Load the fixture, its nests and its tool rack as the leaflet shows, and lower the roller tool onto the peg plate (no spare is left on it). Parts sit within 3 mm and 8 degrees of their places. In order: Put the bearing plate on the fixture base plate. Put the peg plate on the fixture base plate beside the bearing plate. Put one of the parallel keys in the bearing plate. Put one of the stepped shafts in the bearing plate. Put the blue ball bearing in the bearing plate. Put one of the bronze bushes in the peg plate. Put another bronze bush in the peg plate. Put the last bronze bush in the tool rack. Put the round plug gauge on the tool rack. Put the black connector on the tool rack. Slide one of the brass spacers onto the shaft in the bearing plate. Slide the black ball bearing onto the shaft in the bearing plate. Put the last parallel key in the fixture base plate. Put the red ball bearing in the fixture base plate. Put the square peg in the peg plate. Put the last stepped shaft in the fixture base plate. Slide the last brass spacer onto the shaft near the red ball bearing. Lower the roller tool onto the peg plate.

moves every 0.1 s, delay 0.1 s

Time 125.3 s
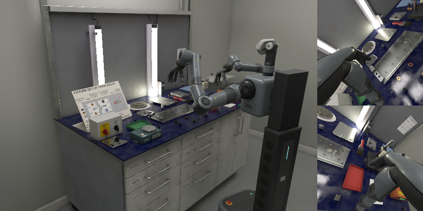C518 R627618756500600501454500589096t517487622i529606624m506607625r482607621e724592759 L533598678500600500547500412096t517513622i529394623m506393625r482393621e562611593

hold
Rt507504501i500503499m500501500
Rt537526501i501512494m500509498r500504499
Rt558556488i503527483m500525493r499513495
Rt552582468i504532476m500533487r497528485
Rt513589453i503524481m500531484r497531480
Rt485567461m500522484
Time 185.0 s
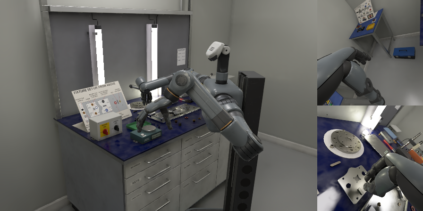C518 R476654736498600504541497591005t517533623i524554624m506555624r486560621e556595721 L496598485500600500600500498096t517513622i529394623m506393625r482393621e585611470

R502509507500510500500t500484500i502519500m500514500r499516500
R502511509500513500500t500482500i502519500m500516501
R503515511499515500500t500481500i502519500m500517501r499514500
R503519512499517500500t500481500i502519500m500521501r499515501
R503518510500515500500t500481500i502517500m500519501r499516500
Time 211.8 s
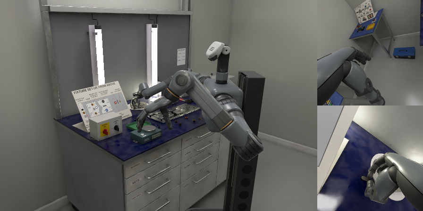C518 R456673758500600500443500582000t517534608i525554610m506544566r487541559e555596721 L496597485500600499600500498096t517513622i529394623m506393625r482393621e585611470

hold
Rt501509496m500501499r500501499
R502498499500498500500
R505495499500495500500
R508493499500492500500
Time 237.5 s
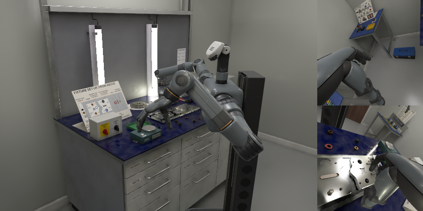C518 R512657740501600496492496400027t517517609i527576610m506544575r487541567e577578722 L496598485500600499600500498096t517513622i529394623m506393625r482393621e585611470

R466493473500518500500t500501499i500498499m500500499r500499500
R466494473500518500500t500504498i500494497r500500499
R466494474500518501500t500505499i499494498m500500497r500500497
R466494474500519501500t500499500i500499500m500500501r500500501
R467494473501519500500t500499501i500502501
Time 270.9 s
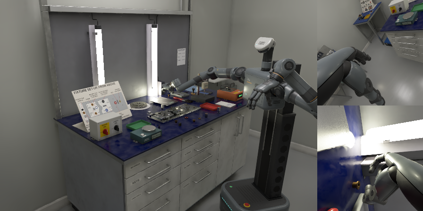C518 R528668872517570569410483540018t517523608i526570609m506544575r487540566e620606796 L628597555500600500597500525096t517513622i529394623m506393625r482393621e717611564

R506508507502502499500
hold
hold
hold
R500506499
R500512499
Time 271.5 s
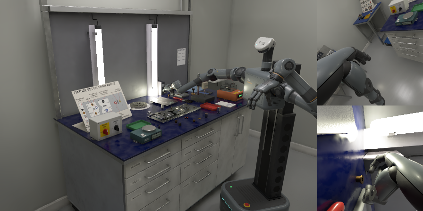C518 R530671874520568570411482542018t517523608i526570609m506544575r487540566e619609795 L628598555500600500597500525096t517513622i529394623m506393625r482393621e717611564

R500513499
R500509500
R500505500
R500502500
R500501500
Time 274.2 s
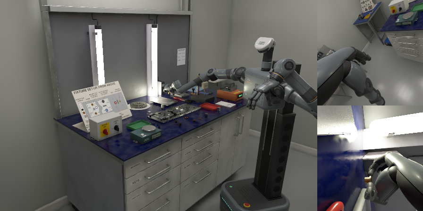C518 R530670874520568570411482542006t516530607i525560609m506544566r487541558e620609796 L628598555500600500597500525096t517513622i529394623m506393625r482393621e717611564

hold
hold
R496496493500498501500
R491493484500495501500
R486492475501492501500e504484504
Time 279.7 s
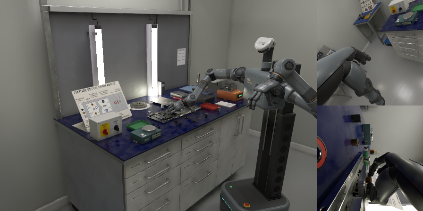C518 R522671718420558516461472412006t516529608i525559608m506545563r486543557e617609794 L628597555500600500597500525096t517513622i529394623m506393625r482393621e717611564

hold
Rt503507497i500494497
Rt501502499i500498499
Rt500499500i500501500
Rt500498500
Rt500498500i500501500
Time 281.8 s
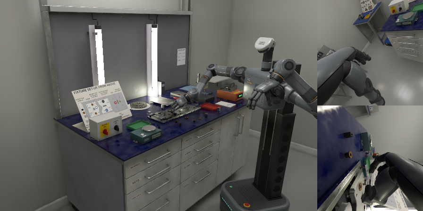C518 R530664714432572512460477411018t518522607i526570609m506544575r487540567e619599796 L628598555500600500597500525096t517513622i529394623m506393625r482393621e717611564

R529501490498497482500
R529501490498497482500
R529502489499497482500
R528502489499496482500
R528502489498496481500
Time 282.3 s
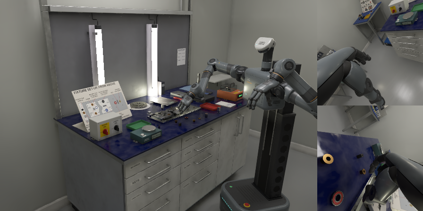C518 R547665708458591506459487410017t517523607i526570609m506544575r487540567e619588796 L628597555500600499597500525096t517513622i529394623m506393625r482393621e717611564

R528504490498497481500e495476491
R528505490499497482500e493477488
R526507490499498483500e491481486
R524509491499498485500
R519509493499498488500
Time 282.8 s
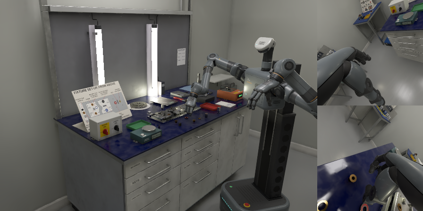C518 R562668702489599500461496408017t517523607i526570609m506544575r487540567e616577791 L628598555500600500597500525096t517513622i529394623m506393625r482393621e717611564

R514508495500498491500
R508505497500499494500
hold
hold
hold
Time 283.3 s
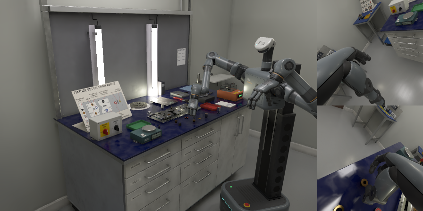C518 R568671700500600500463500407017t517523607i526570609m506544575r487540567e613573787 L628598555500600500597500525096t517513622i529394623m506393625r482393621e717611564

R498508499
R497516498500501500500
R497517499
R499512500
R500507500500500501500
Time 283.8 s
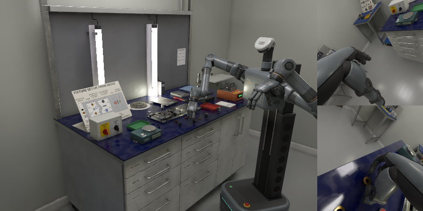C518 R566677700500600500462500408017t517523607i526570609m506544575r487540567e611577786 L627598555500600500597500525096t517513622i529394623m506393625r482393621e717611564

hold
R500501500
hold
hold
hold
Rt500501500i500497500
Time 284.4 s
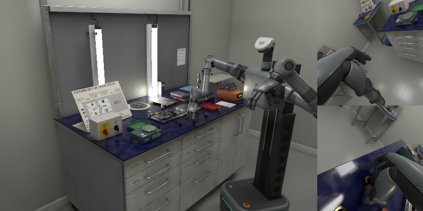C518 R567678700500600500462500408017t517523607i526570609m506544575r487540567e611579786 L627598555500600500597500525096t517513622i529394623m506393625r482393621e717611564

Rt500504500i499495500
hold
Rt500504500i499495500
Ri499495500
Ri499495500
Rt500502500i499495500
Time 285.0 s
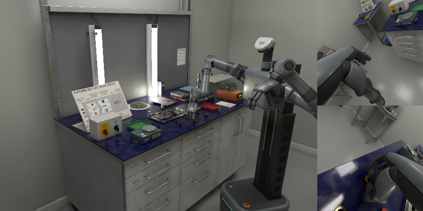C518 R567678700500600500462500408009t517527607i525563609m506544575r487540567e611579786 L627598555500600500597500525096t517513622i529394623m506393625r482393621e717611564

Rt500499500i500499500
Rt501503499i500497498m500500498r500500498
Rt501506497i500495496m500500497r500500497
Rt501507497i499494496
R500498500t501506498i500494498m500500497r500500497
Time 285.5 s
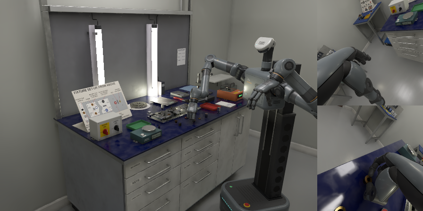C518 R567678700500600500462500408006t517529607i525560608m506544573r487540565e611579786 L628598555500600500597500525096t517513622i529394623m506393625r482393621e717611564

R500496500t501502500i500497500m500500497r500500497
R500492500m500500497
R501490500i500497499r500501498
R500488500
R500488501
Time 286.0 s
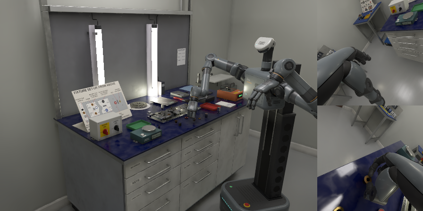C518 R567675700500600500462500408006t517529607i525560609m506544569r487541561e612577786 L628598555500600500597500525096t517513622i529394623m506393625r482393621e717611564

R500491500
hold
hold
hold
R493495504500503500500
R485490509500507499500e503492500
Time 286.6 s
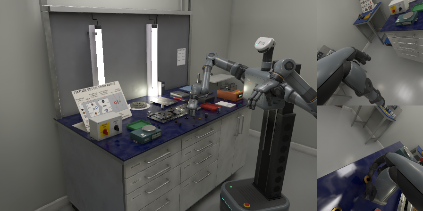C518 R567672700500600500462500408006t517529607i525560609m506544569r487541561e613574787 L627598555500600500597500525096t517513622i529394623m506393625r482393621e717611564

R477488513500510499500e503491499
R471488516500512499500
R465488519500515499500
R460488522500517500500
R459490523500518500500
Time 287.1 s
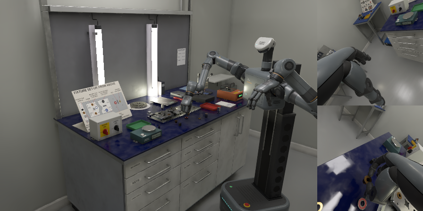C518 R554666707501600500445500417006t517529607i525560609m506544569r487541561e614571787 L628598555500600500597500525096t517513622i529394623m506393625r482393621e717611564

R459492523500518499500
R458493523500518499500
R458495523500518500500
R458496523500519500500e490501489
R459497523500519500500e488501487
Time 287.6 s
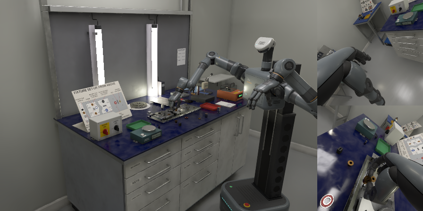C518 R531662720502600499420501440006t517529607i525560609m506544569r487541561e612572785 L628598555500600499597500525096t517513622i529394623m506393625r482393621e717611564

R459497522500518500500
R460500522500517500500
R466506518500514500500
R476511514500511500500
R487508507
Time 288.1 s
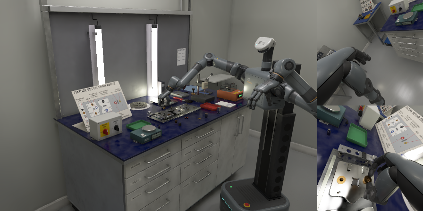C518 R511662732503600498405502468006t517529607i525560609m506544569r487541561e605575777 L628598555500600499597500525096t517513622i529394623m506393625r482393621e717611564

R496502502500502501500
hold
R501500501
hold
hold
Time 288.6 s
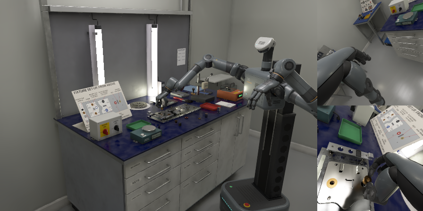C518 R507664734502600497404502473006t517529607i525560609m506544569r487541561e603577776 L628598555500600500597500525096t517513622i529394623m506393625r482393621e717611564

hold
R500500501
hold
R500500500
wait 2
R499506502499500496500
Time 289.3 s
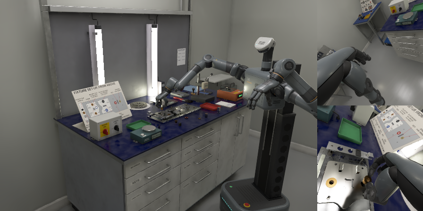C518 R507664734502600497404502473006t517529607i525560609m506544569r487541561e603577776 L627598555500600500597500525096t517513622i529394623m506393625r482393621e717611564

R498511502499500492500
R497512501498500492500
R498510500498500495500
R499506500
R500503501
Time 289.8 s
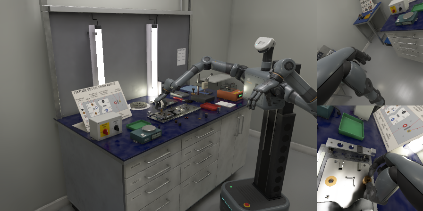C518 R507669735512599495404510473006t517529607i525560609m506544569r487541561e600581773 L627598555500600500597500525096t517513622i529394623m506393625r482393621e717611564

R499501501500500500500
hold
R498502500501500501500
R499502500501500503500t500503499m500500501r500500501
R500501500502500505500
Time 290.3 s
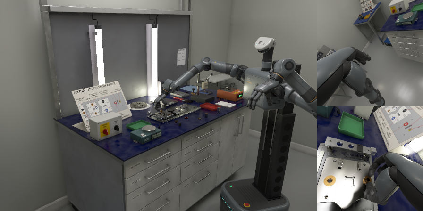C518 R506670735512599495404510473006t517529607i525559609m506544569r487541561e600582772 L628598555500600500597500525096t517513622i529394623m506393625r482393621e717611564

R501501500503500506500
R501501499503500506500
R502501499502500505500
R501501499500500503500
hold
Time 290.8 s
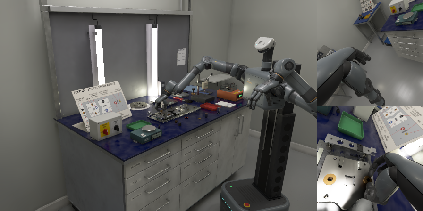C518 R506670735503600499404502473006t517529608i525559609m506544570r487541562e601579773 L628598555500600500597500525096t517513622i529394623m506393625r482393621e717611564

hold
hold
hold
hold
R500499500
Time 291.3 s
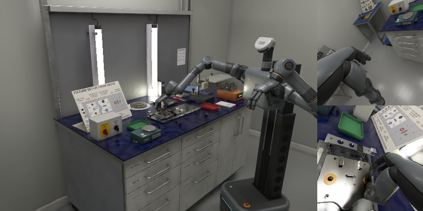C518 R506671735502600499404501473006t516529608i525559609m506544570r487541562e601579774 L628598555500600500597500525096t517513622i529394623m506393625r482393621e717611564

R500499499
hold
hold
R500501499
R500503500
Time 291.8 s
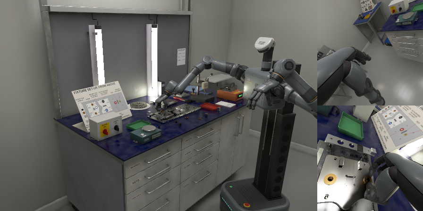C518 R506670735502600499404501473006t516529608i525559609m506544570r487541562e601579774 L628597555500600499597500525096t517513622i529394623m506393625r482393621e717611564

R500504500
hold
hold
hold
Rt501501499i500499499
Rt500499500i500499500
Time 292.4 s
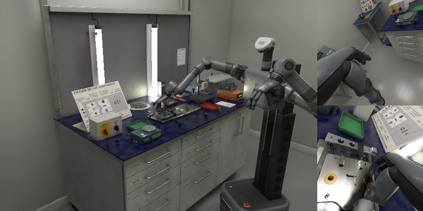C518 R506672735502600499404501473006t516529608i525559609m506544570r487541562e601580774 L628598555500600500597500525096t517513622i529394623m506393625r482393621e717611564

Ri500501500
Rt500498500i500502500
Rt500497500i500503500
Rt500497500i500504500
Rt501493501i501508500m500500502r500499502
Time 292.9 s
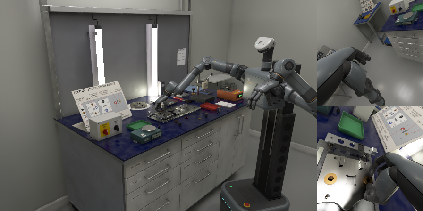C518 R506672734502600499404501473009t516527607i525561609m506544570r487541562e601580774 L628598555500600500597500525096t517513622i529394623m506393625r482393621e717611564

Rt501497500m500500504r500499503
Rm500500504r500499504
Ri500502500m500500503
Rr500500502
Rm500500501
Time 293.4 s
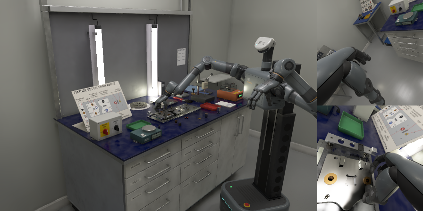C518 R506672734502600499404501473017t517523607i526569609m506544574r487540566e601580774 L628598555500600500597500525096t517513622i529394623m506393625r482393621e717611564

R501496499
R503487497500499500500
R507481490500496501500
R514483481501492501500
R522490472501488500500
R528496463501485500500
